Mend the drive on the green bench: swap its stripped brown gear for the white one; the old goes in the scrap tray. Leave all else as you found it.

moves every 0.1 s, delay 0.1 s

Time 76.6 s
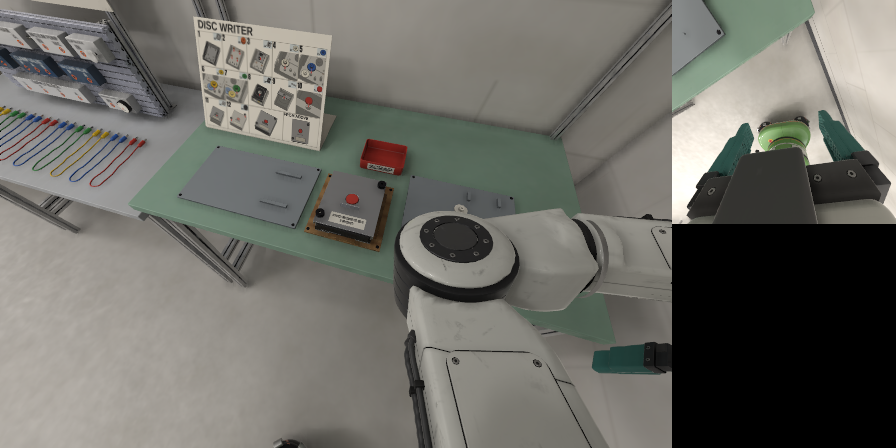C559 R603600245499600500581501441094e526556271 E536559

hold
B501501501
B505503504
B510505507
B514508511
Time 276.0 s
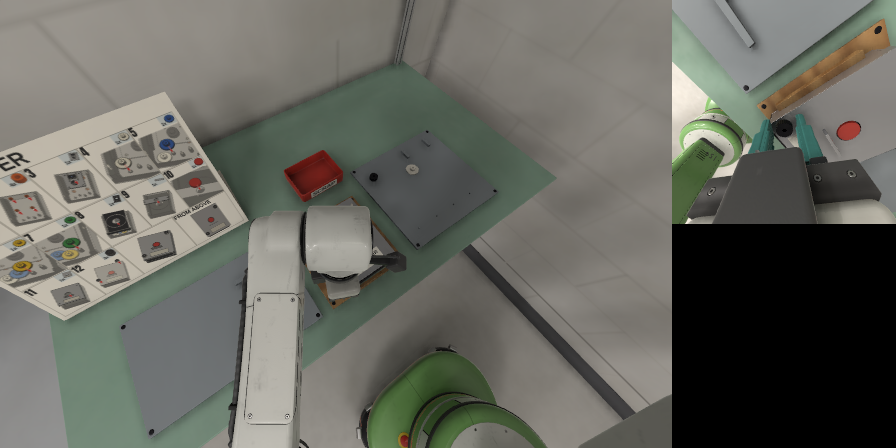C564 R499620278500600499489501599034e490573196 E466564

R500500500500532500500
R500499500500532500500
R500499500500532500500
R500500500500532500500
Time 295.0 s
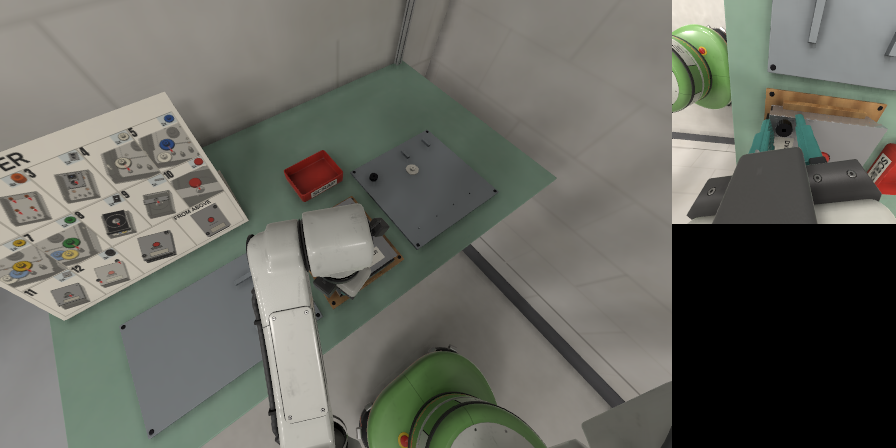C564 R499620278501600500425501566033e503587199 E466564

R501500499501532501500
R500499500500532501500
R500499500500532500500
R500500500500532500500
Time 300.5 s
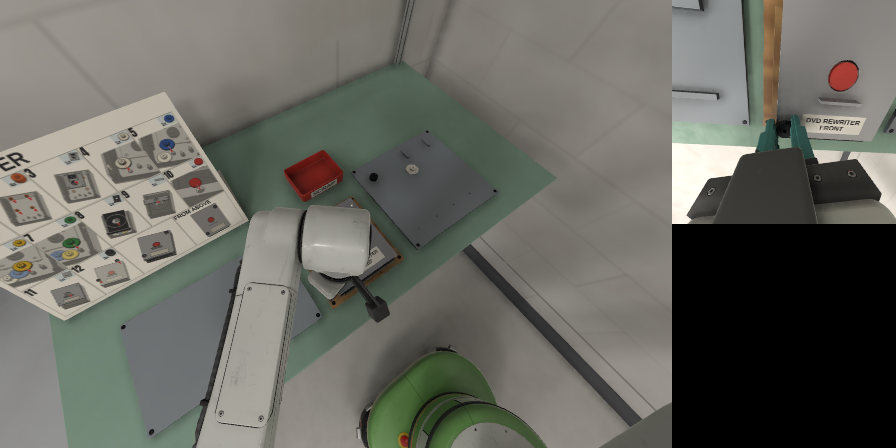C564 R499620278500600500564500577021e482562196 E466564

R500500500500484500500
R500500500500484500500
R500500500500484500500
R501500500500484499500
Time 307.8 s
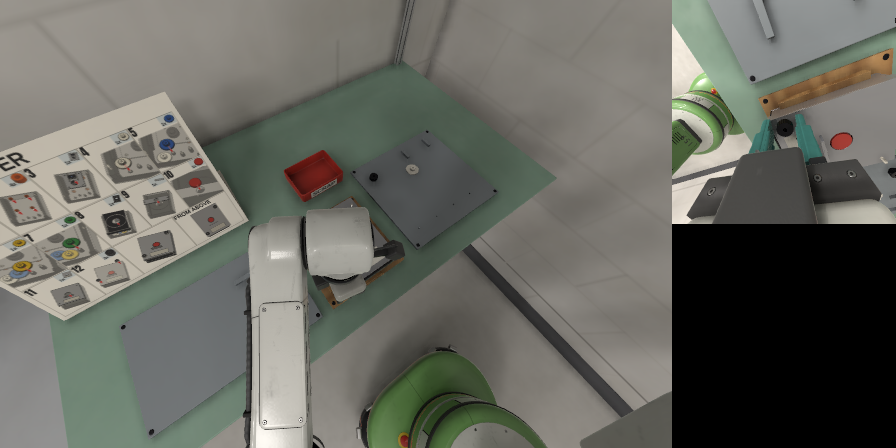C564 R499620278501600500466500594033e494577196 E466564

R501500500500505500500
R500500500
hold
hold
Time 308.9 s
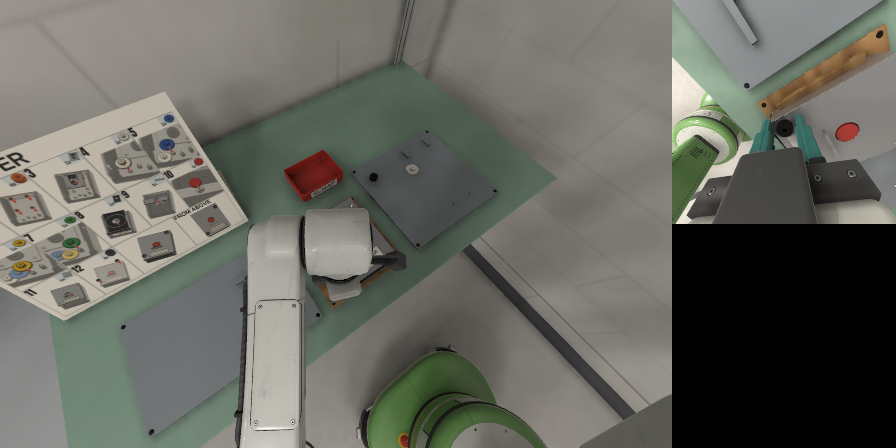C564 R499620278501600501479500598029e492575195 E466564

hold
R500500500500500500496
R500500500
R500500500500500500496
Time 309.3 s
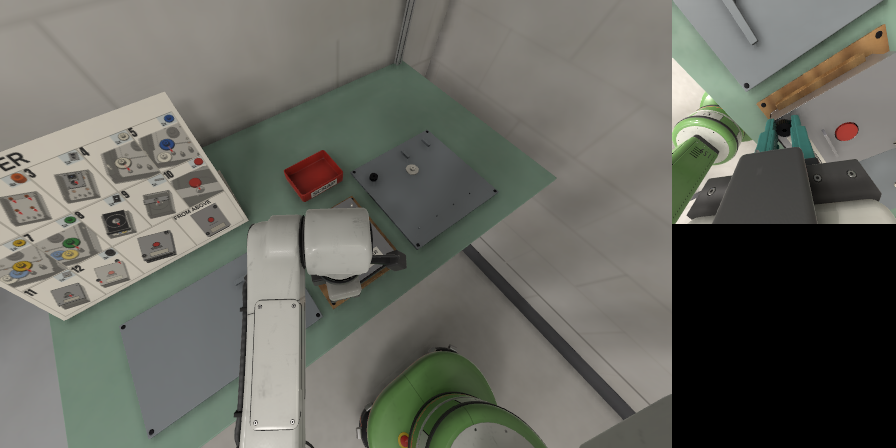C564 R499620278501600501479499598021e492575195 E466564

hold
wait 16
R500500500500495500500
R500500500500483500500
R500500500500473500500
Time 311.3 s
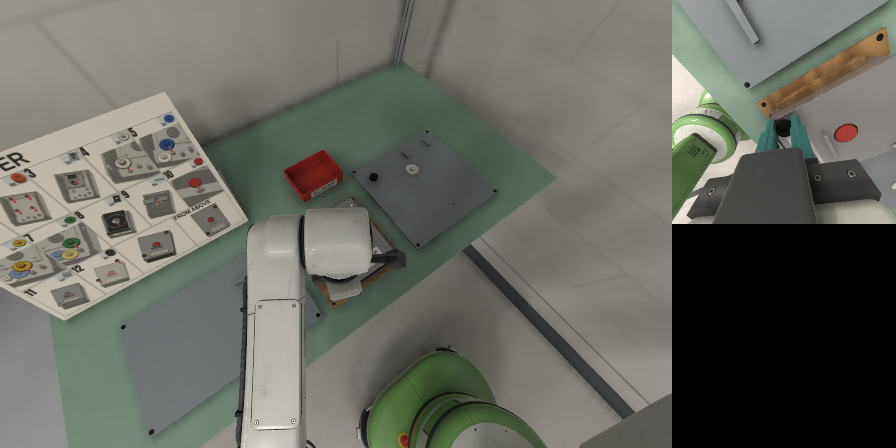C564 R499620278501600501474500596021e492576195 E466564

R500500500500468499500
R500500500500468499500
R500500499500468499500
R500500499500468500500
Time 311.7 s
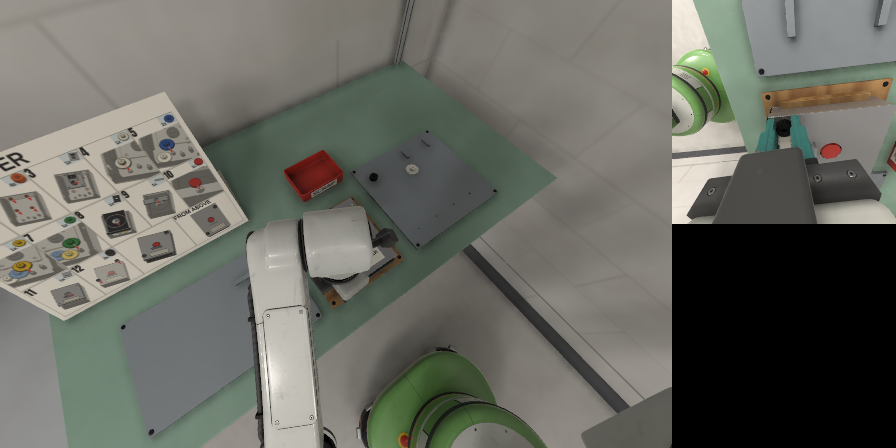C564 R499620278501600501434500576021e499583197 E466564

R500500499499468500500
R500500500499468499500
R500499500500473499500
R500499500500484500500
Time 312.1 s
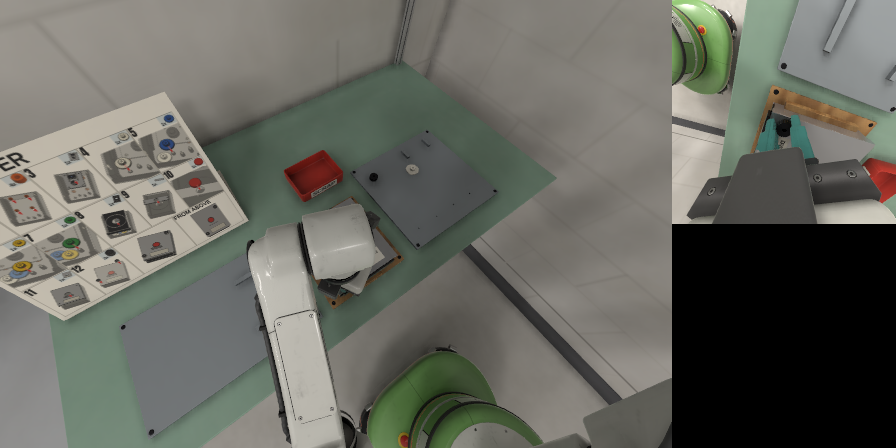C564 R499620278501600501408501538021e507591200 E466564

hold
hold
R500500500500500500500
R500499500
Re496496498
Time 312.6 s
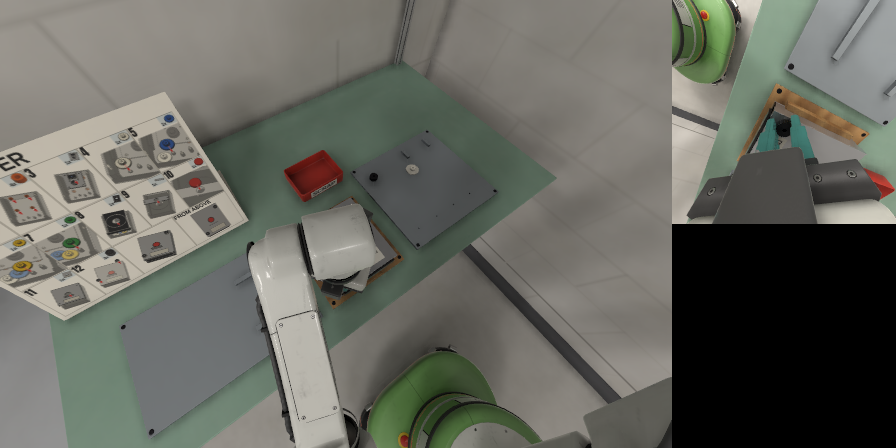C564 R499620278501600501405501530021e509593200 E466564

hold
R500500500
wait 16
R500500500500500500514
R500500500500500500512
hold
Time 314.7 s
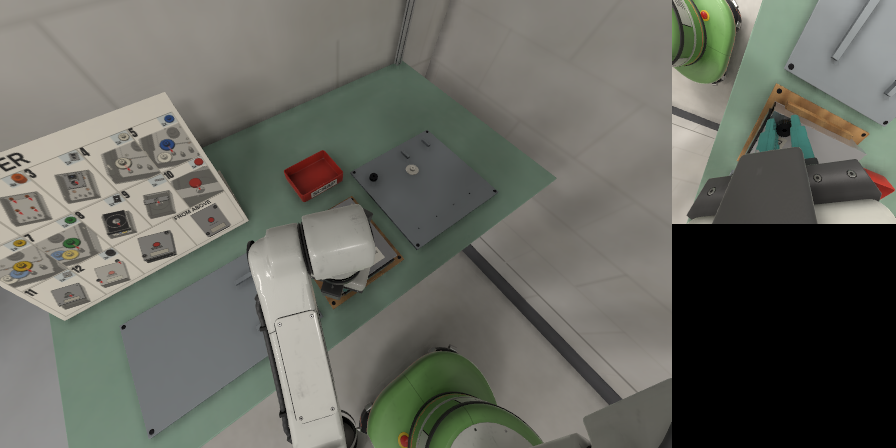C564 R499620278501600501405501530021e508592200 E466564

hold
hold
hold
hold
hold
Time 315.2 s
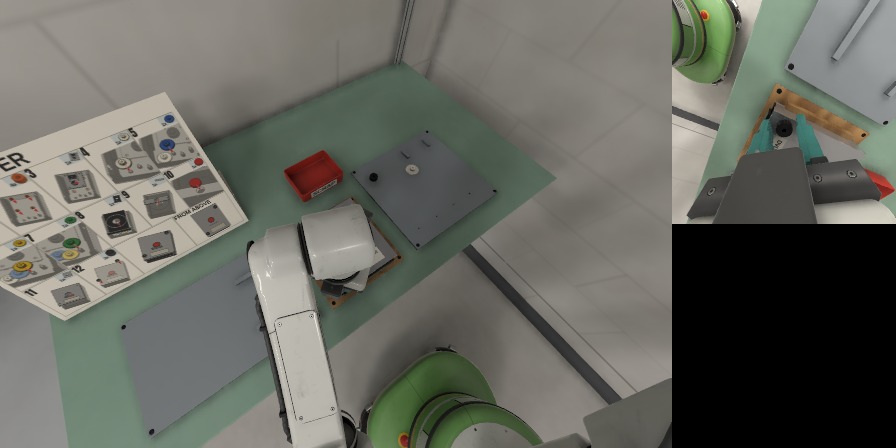C564 R499620278501600501405501530033e508592200 E466564

hold
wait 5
R500499500500507500500
R500499500500519500500
R500500500500529500500
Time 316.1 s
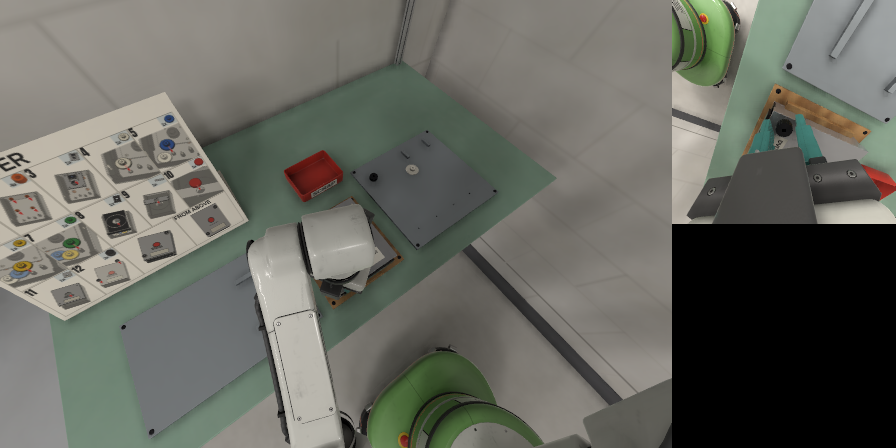C564 R499620278501600501407501537033e507591200 E466564

R501500499500532500500
R501500499501532500500
R500500500501532500500
R500500500500532500500
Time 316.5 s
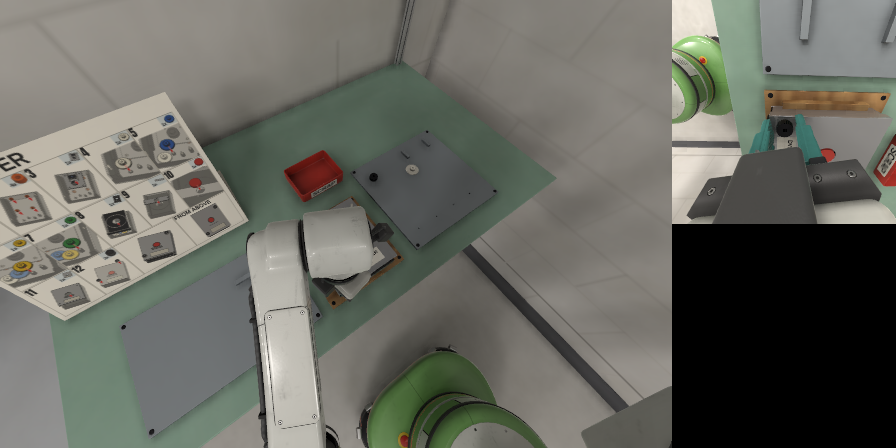C564 R499620278502600501433500574033e500584197 E466564

R500499500500532501500
R501499499501532500500
R500500500501532500500
R500500500500532500500
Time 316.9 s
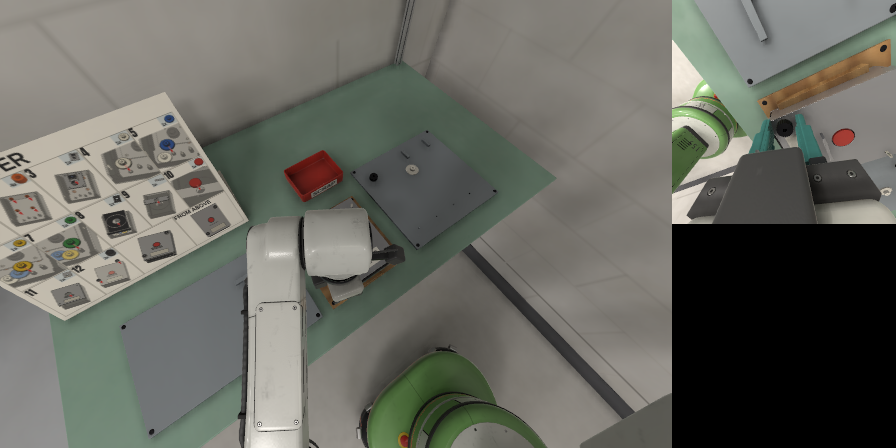C564 R499620278501600501473499596033e494577195 E466564

R500500500500532501500
R500499500500532500500
R500499500500532500500
R500500500500532500500
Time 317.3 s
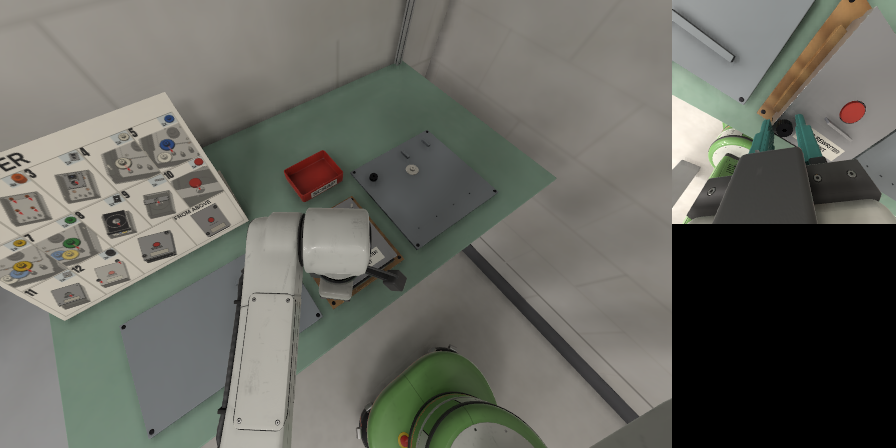C564 R499620278501600500519500598033e487569195 E466564

R500500500501532500500
R500500500501531500500
R500500500500532500500
R500499500500532501500
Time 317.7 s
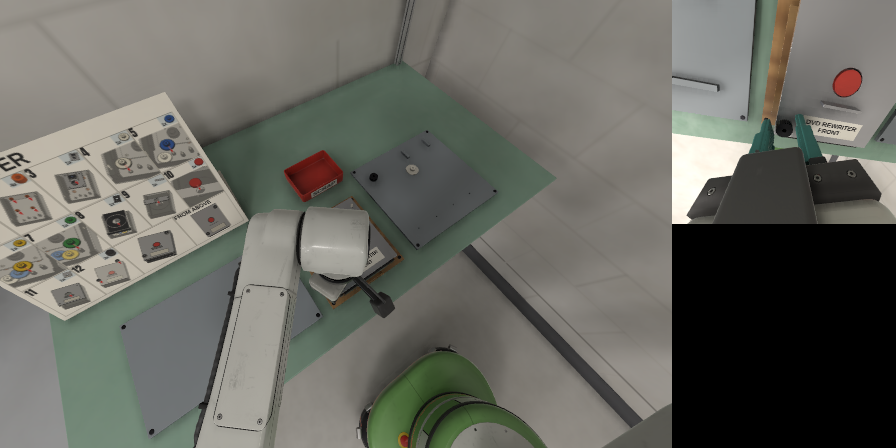C564 R500621278501600500561499579033e482562195 E466564

R500499500500532500500
R501499499500532500500
R500500499501532500500
R500500500501532500500
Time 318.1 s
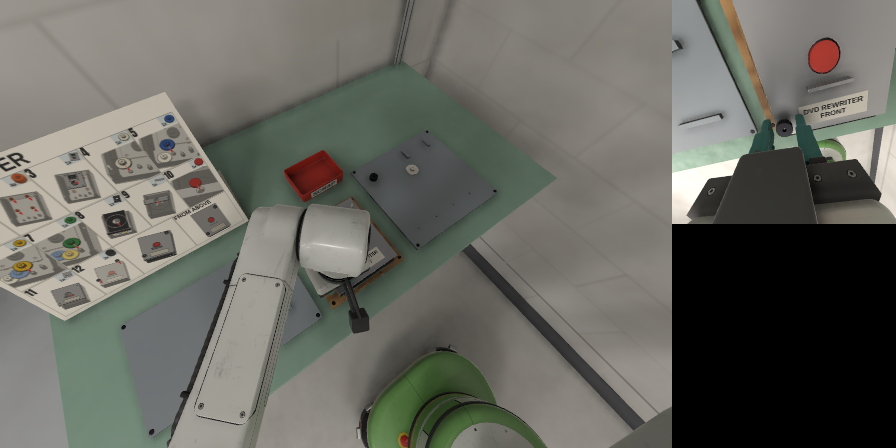C564 R500620277501600500590499543033e477554197 E466564

R500500500500532500500
R500499500500532501500
R501499500500532501500
R501500500500532500500
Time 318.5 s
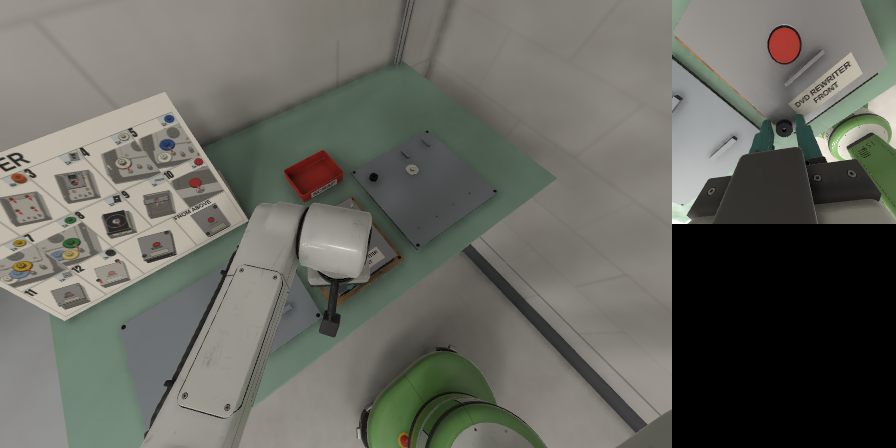C564 R500620277500600500600500498033e473547199 E466564

R500500500500525500500
R500500500500512500500
R500499500
hold
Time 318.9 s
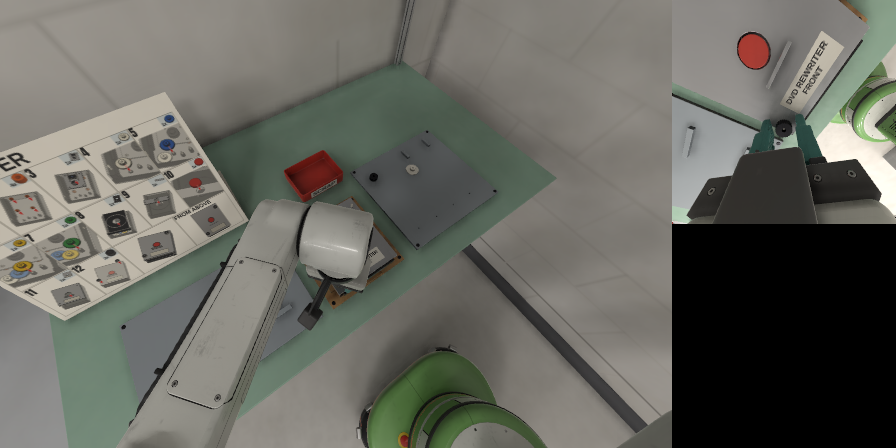C564 R500620277500600500595500470033e471542202 E466564

hold
hold
hold
hold
R500500500500500500496
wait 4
R500500500500500500496
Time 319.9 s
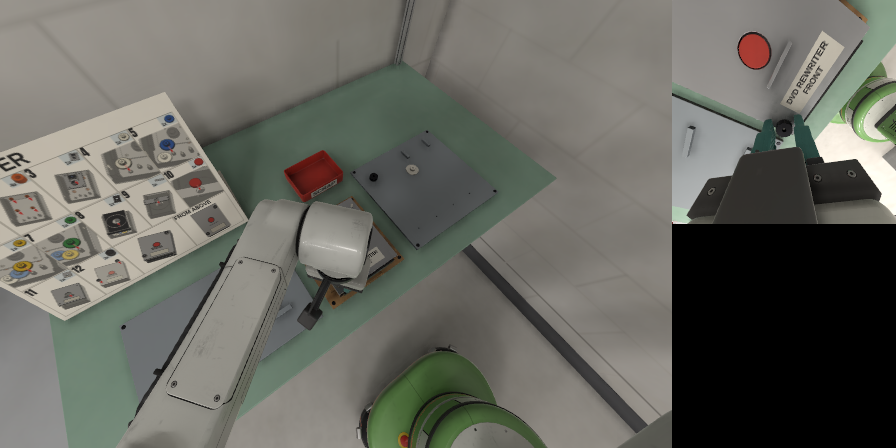C564 R499620277500600500596500470029e471542202 E466564

hold
R501500500500500500496
hold
R501499500500500500496
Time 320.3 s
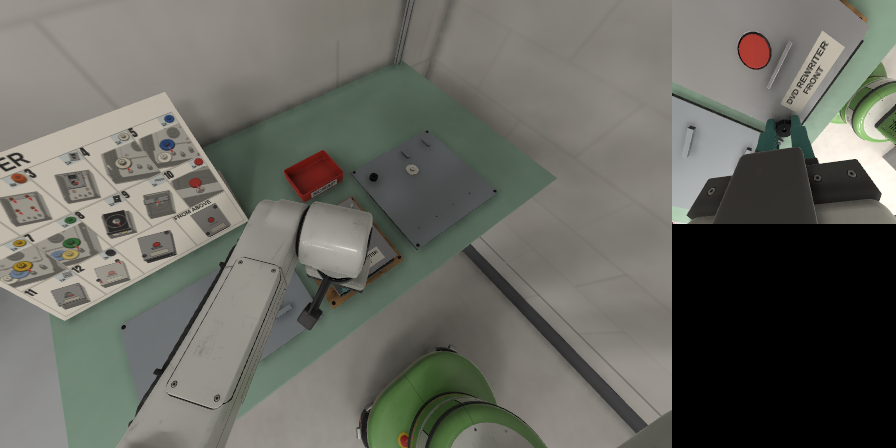C564 R499620277500600500596500470021e471542202 E466564

hold
hold
hold
hold
R500499500
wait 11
R500499500500491500500
R500499500500476500500
R500499500500464499500
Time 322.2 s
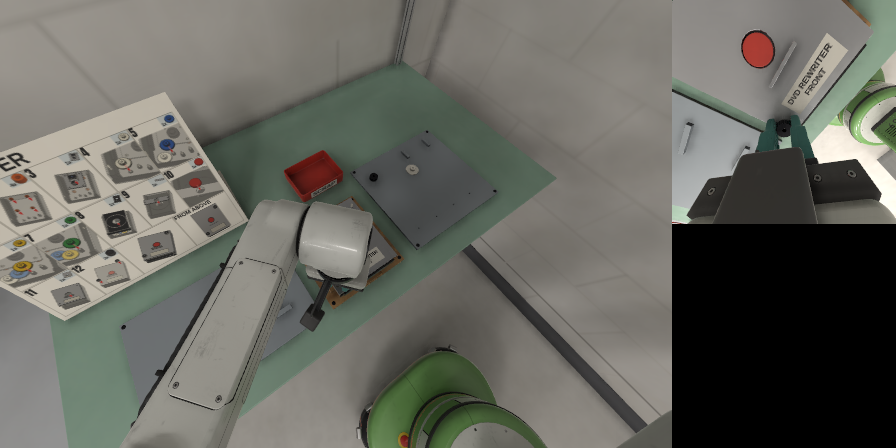C564 R499620277500600500598500479021e471543201 E466564

R500499500500459499500
R500499500500458500500
R500499500500458500500
R500499500500459499500
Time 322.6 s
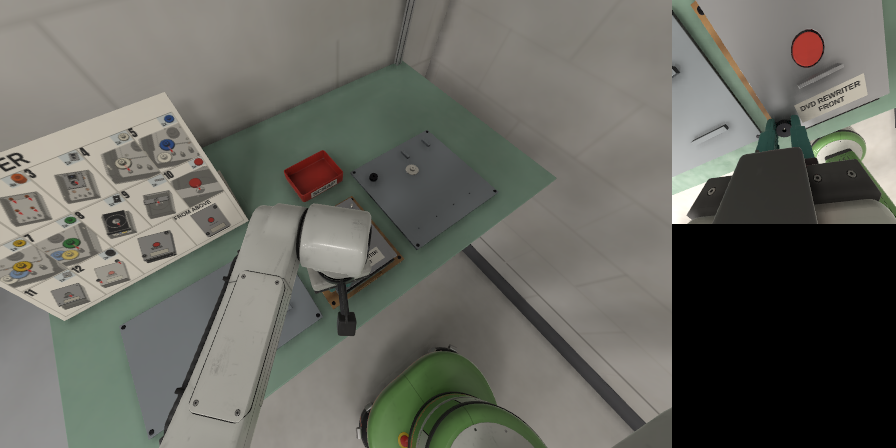C564 R499620277500600500593500536021e476552198 E466564

R500499500500459499500
R500499500500459499500
R500499500500458500500
R500499499500458500500
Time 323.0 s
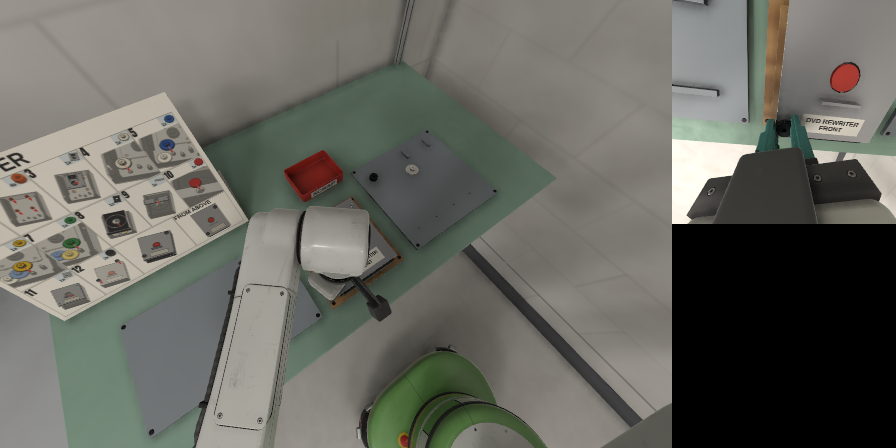C564 R499620278501600500557499582021e482562196 E466564

R500499499500459499500
R500499500500459499500
R500499500500459499500
R500500500500459500500
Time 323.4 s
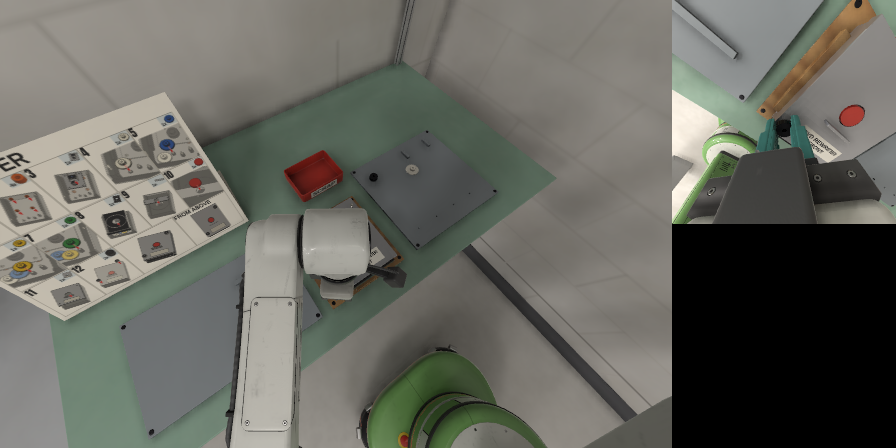C564 R499620278501600501500499600021e490572195 E466564

R500500499500459500500
R500500499500458499500
R500499500499458499500
R500499500499459499500
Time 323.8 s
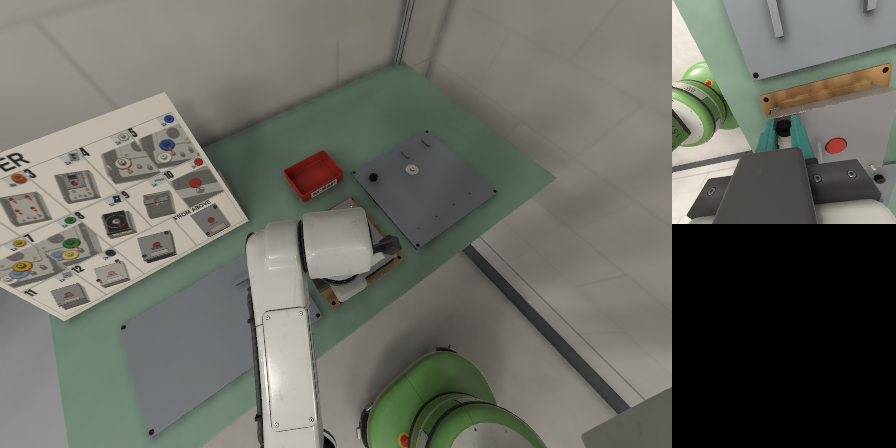C564 R499620278501600501444500583021e499583196 E466564

R500499500500459500500
R500499500500459500500
R500499500500468500500
R500499500500483500500
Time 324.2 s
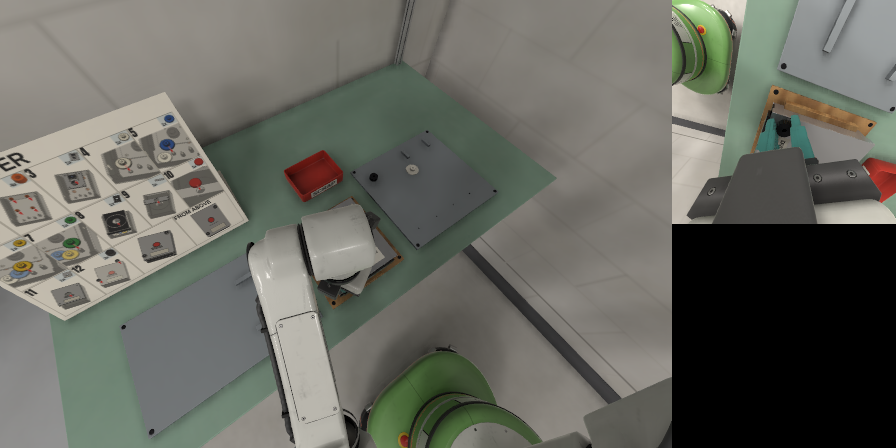C564 R499620278501600502407500538021e509592200 E466564

hold
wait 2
R500499500500500500500
Re496497499
hold
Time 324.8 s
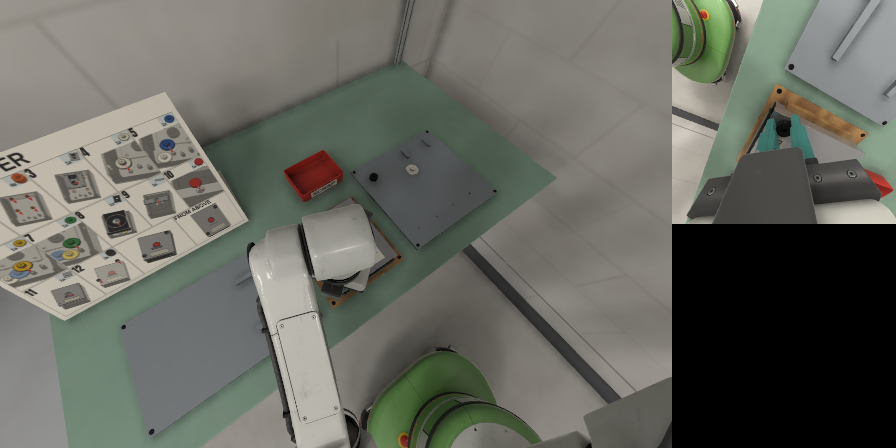C564 R499620278501600502404500529021e509593200 E466564

R500498500e493494498
Re492493497
R500500500e502502501
Re505504502
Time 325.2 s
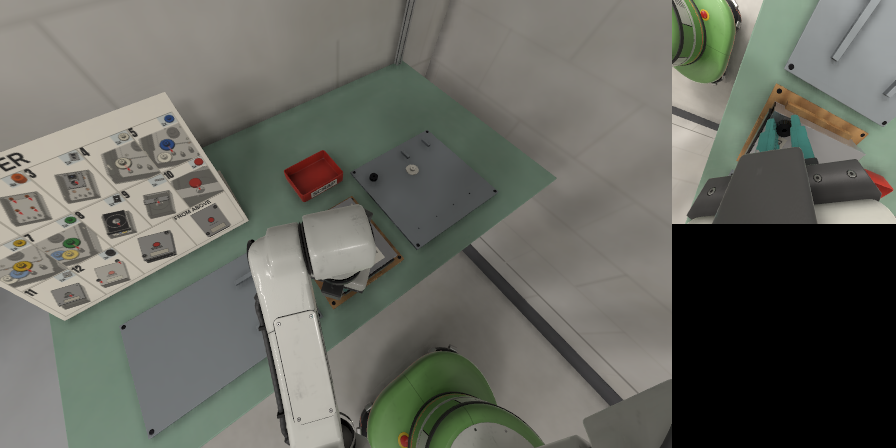C564 R499620278501600502404501529021e507591199 E466564

hold
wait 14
R500500500500500500514
R500500500500500500512
hold
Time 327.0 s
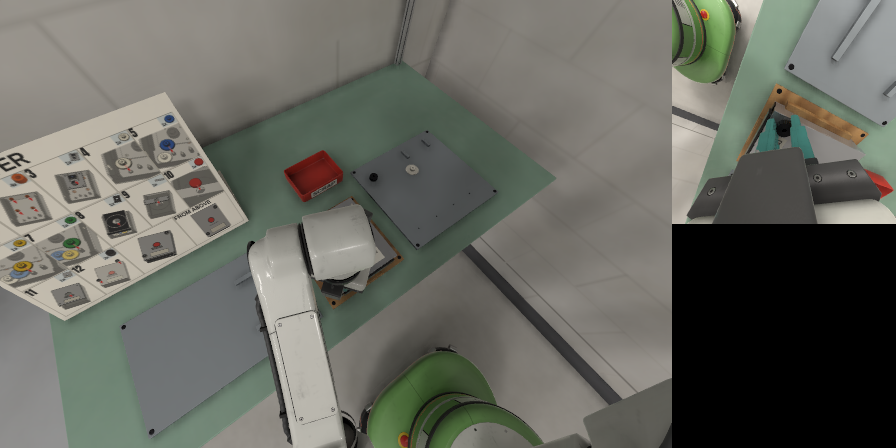C564 R499620278501600502404501529021e508592200 E466564

hold
hold
hold
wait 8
R500499500500504500500
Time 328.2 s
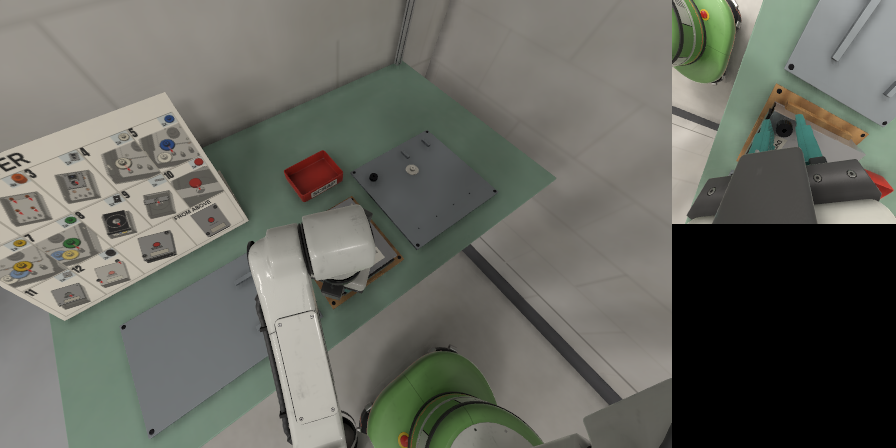C564 R499620278501600502404500529033e508592200 E466564

R500499500500515500500
R500500500500526500500
R501500500500532500500
R501500500501532500500
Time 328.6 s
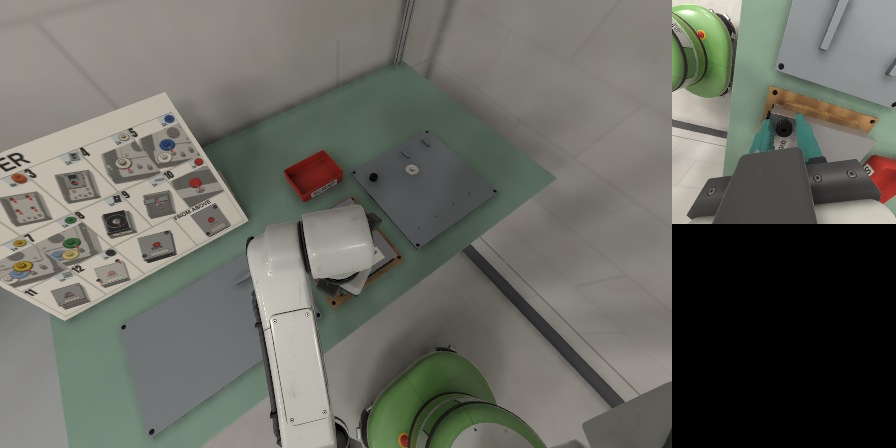C564 R499620278501600501415500553033e504589199 E466564

R501500500501532500500
R500500499500532501500
R500499500500532501500
R500499500500532500500
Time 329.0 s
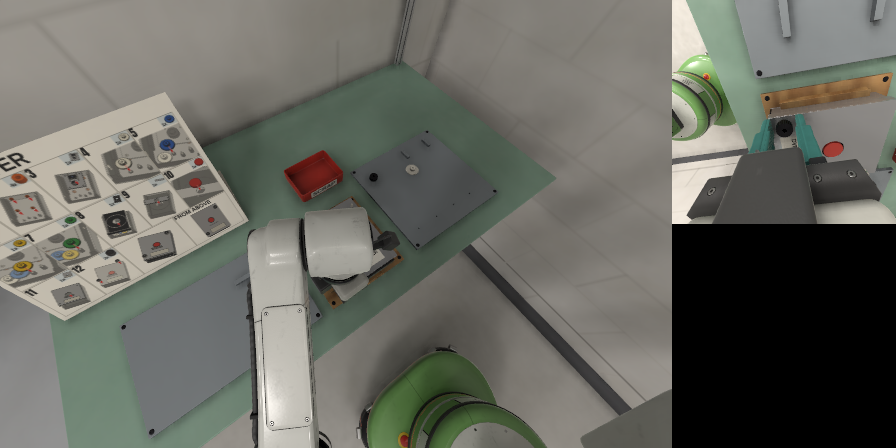C564 R499620278501600501448500585033e497581196 E466564

R500499500500532500500
R500500500501532500500
R500500500501532500500
R500500499500532500500
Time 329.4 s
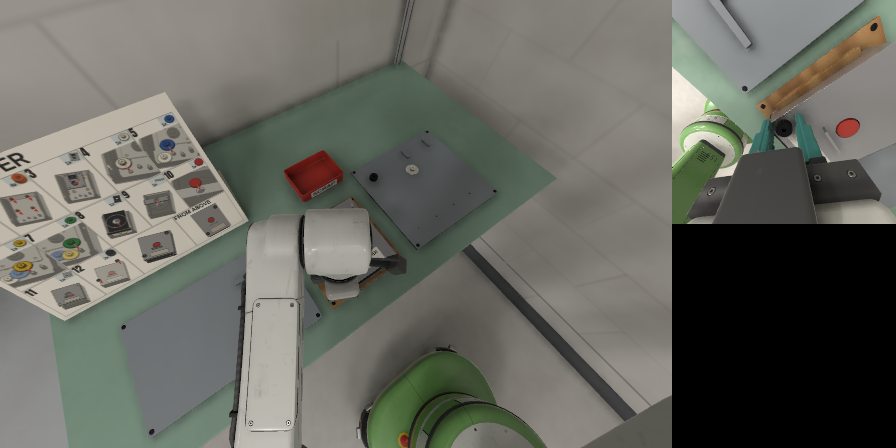C564 R499620278501600501492499600033e491574195 E466564

R500500500500532500500
R500500500500532500500
R500499500500532500500
R500499499500532500500
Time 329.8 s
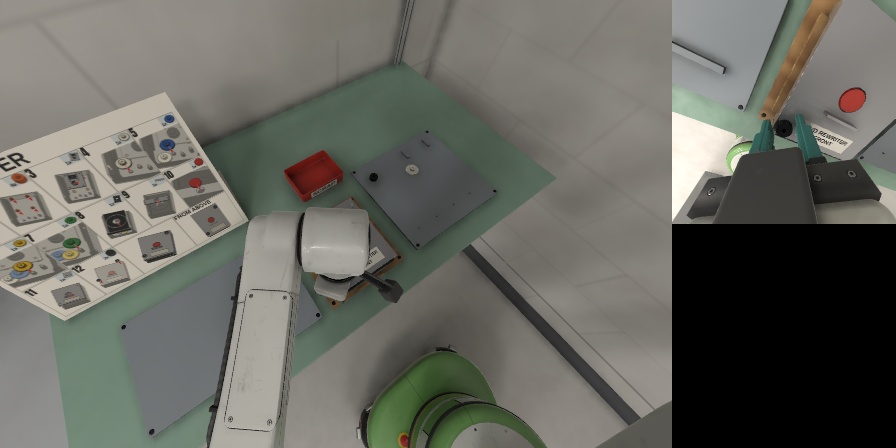C564 R499620278501600500538499593033e485566195 E466564

R501500499501532500500
R500500500501532500500
R500499501500532500500
R500499500500532501500
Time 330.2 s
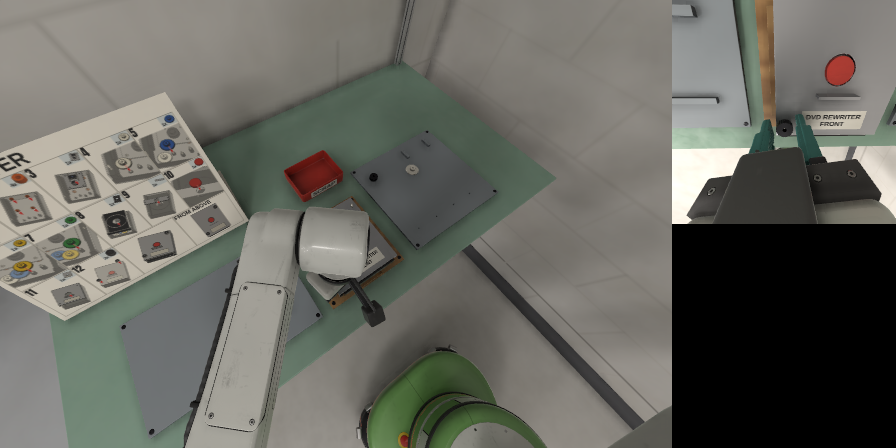C564 R499620278501600501575499566033e480558196 E466564

R500500500500531501500
R500500500501532500500
R500500500500532500500
R500499500500532500500
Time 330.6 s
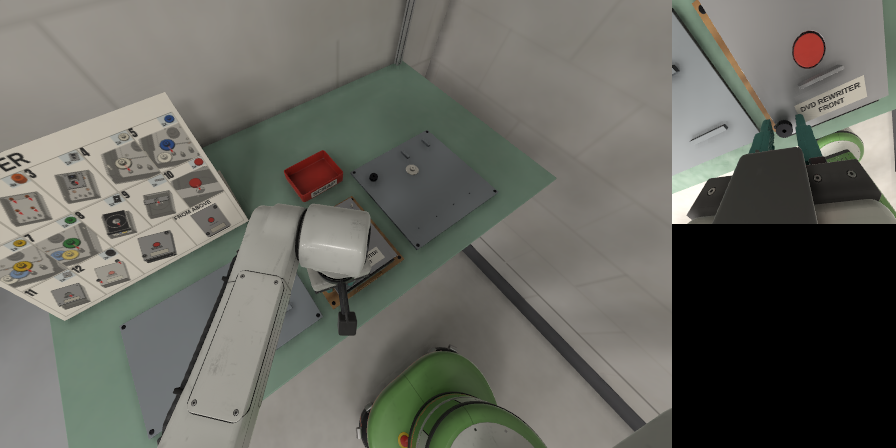C564 R499620277501600500597499525033e476551198 E466564

R501499501500532500500
R500500500501532500500
R500500499501528500500
R500499500500516500500
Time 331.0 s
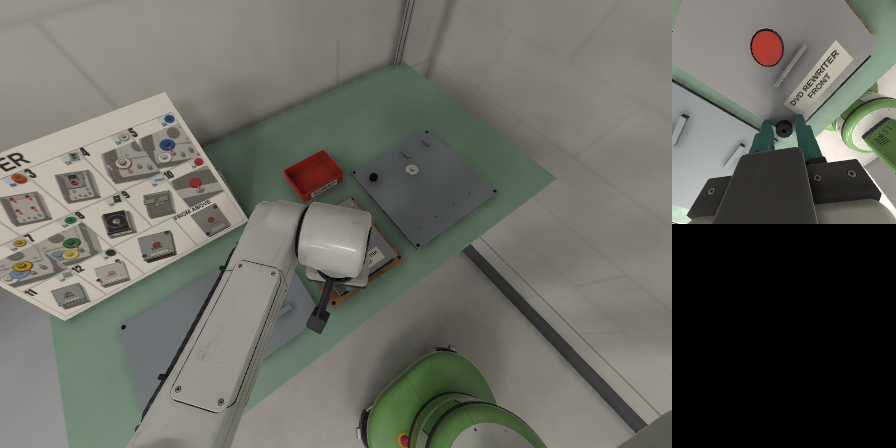C564 R499620277501600501598499480033e472544201 E466564

hold
R500500500
R500500499500500500500
hold
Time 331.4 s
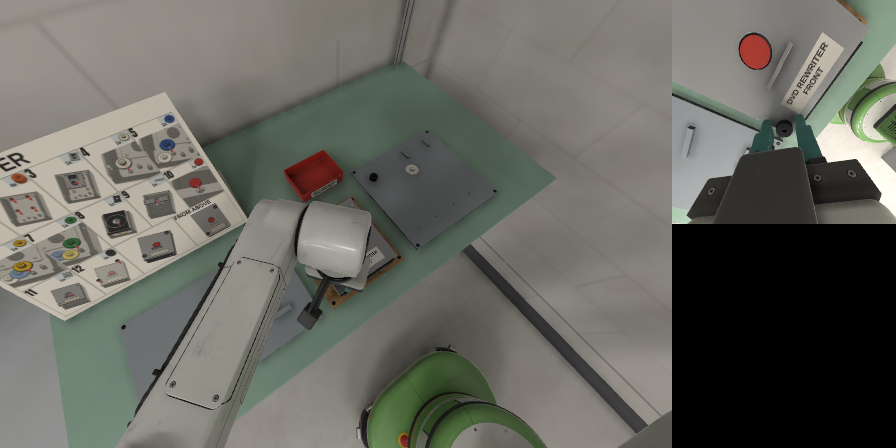C564 R499620277501600500596499471033e471542202 E466564

hold
hold
R500500500500500500496
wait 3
R500500500500500500496
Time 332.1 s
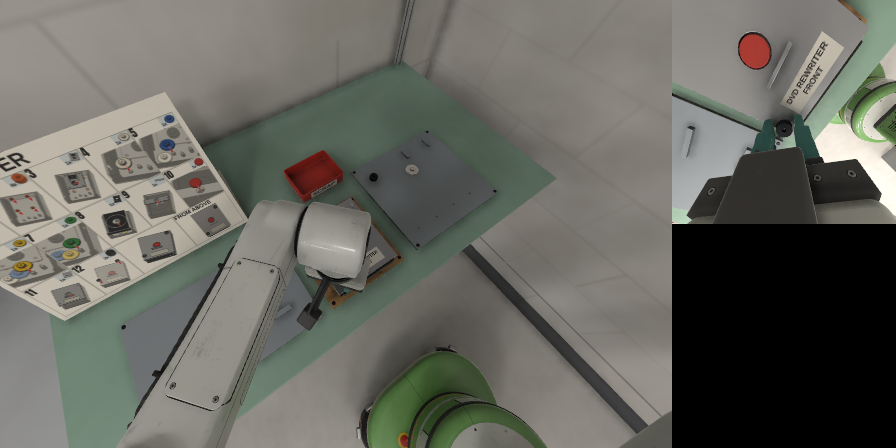C564 R499620277501600500596499471029e471542201 E466564

hold
R500499500500500500496
hold
R501499500500500500496
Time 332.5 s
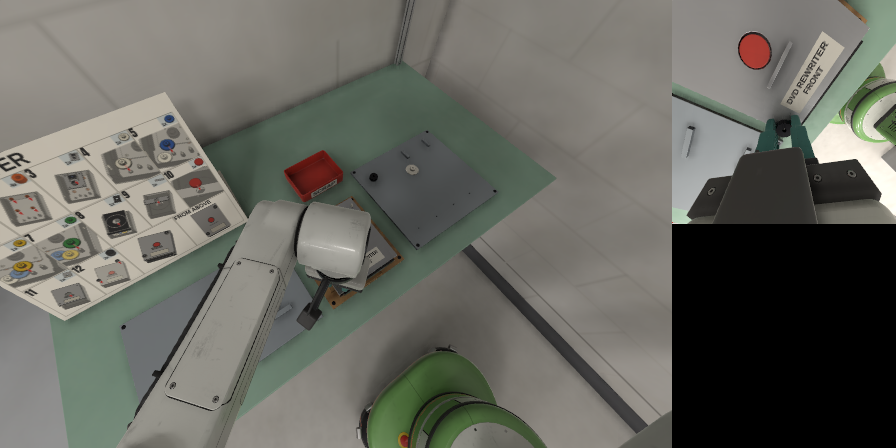C564 R499620277501600500596499471021e471542201 E466564

hold
hold
hold
hold
hold
hold
hold
R500500500
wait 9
R500500500500495500500
R500500500500480500500
R500500500500466500500
R500500500500459500500
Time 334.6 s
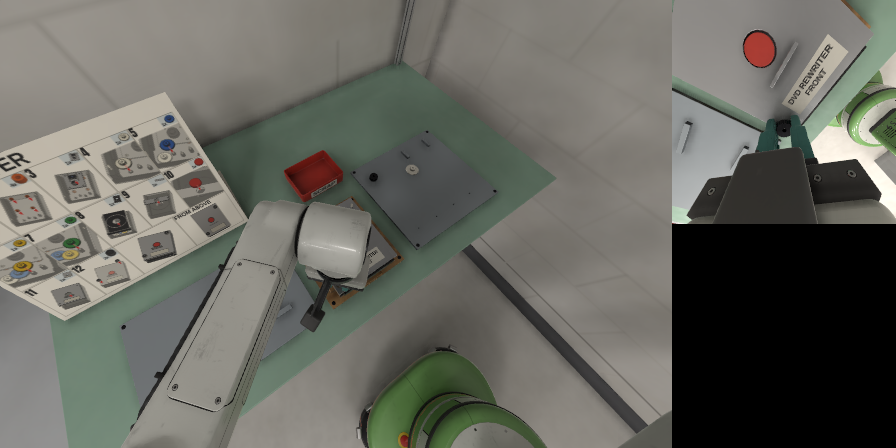C564 R499620277501600500598499482021e472544201 E466564

R500499500500458499500
R500499500500459499500
R500499500500459499500
R500499500500459499500
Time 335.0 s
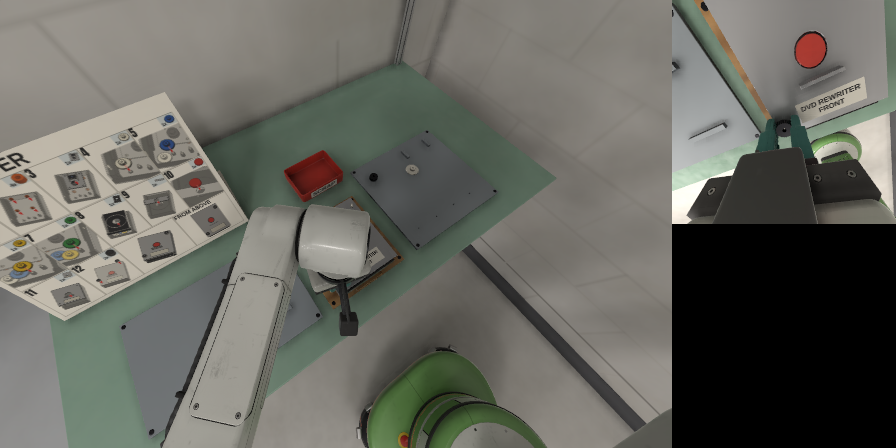C564 R499620277501600501592499540021e477553197 E466564

R500499500500459499500
R500499500500458499500
R500499500500458499500
R500499500500459500500
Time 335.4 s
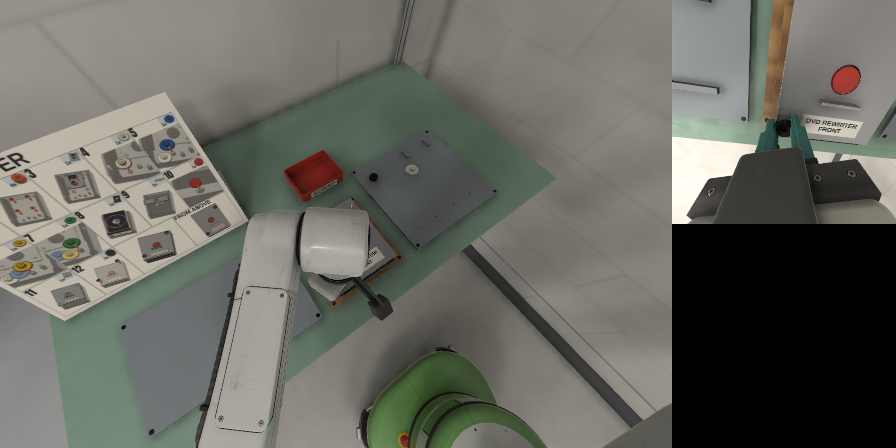C564 R499620278501600501553499585021e484564195 E466564

R500499500500459500500
R500499500500459499500
R500499500500459499500
R500499500500458499500
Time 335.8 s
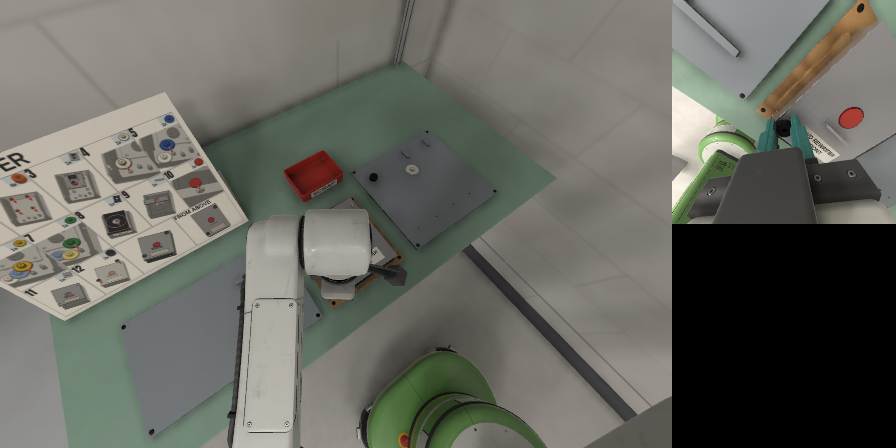C564 R499620278501600501497499600021e492574195 E466564

R500499500500458500500
R500499500499459500500
R501500500500459499500
R501500500500459499500
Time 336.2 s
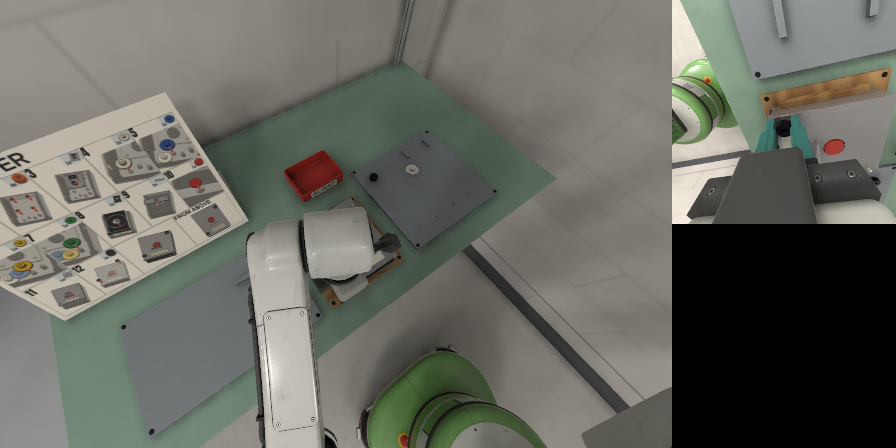C564 R499620278501600501441500580021e501585197 E466564

R500500500500459500500
R500500500499464500500
R500500500499479500500
R500500500500493500500
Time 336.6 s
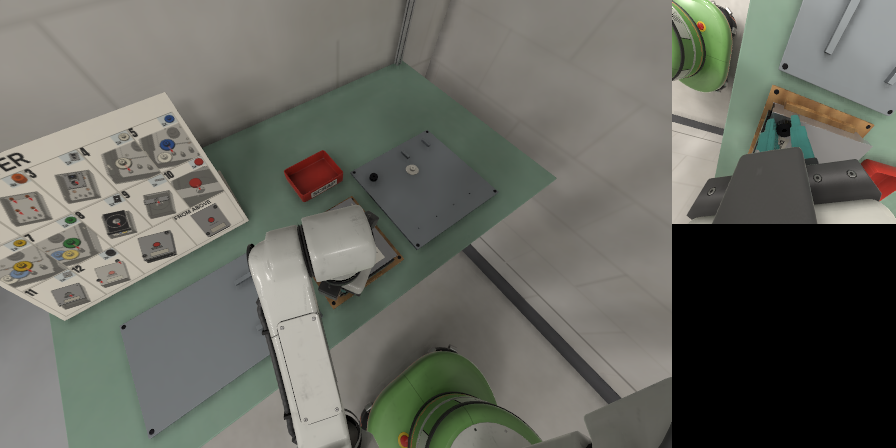C564 R499620277501600502406500535021e509593200 E466564

hold
hold
R500500500500500500500
R500499500
Re495496498
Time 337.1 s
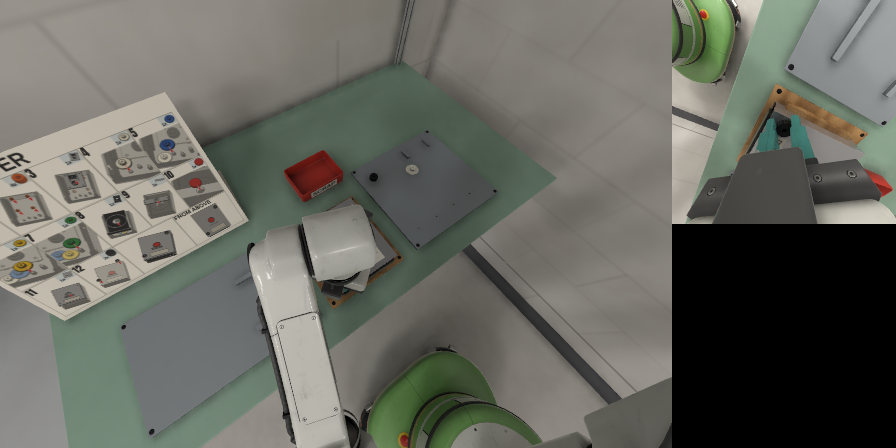C564 R499620277501600502404500529021e509593200 E466564

R500498500
Re493493497
hold
R500499499e493494497
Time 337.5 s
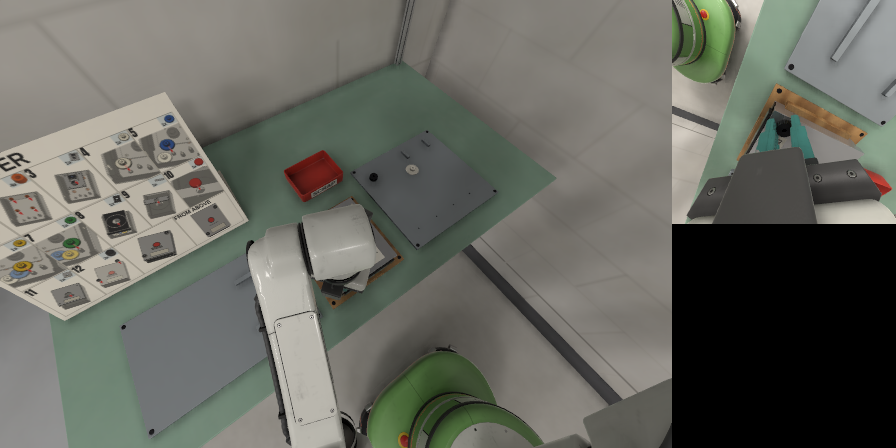C564 R499620277501600502404500529021e507591199 E466564

Re493494497
R500498500
R500500500e502502501
hold
